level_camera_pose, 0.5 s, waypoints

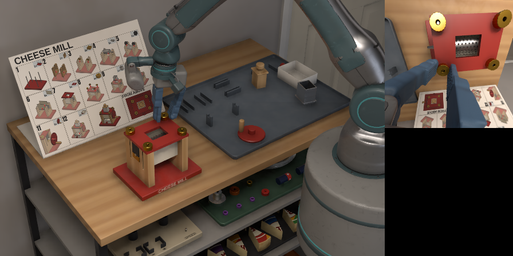R -83 1012 1441, -10 99 -3, -95 -11 -29, 25. Base. Camera 1165, 0 59 81, 100 -1 0
R479753610490599497405489471025 B500500500

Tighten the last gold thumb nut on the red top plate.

R479753611489599500401489499000
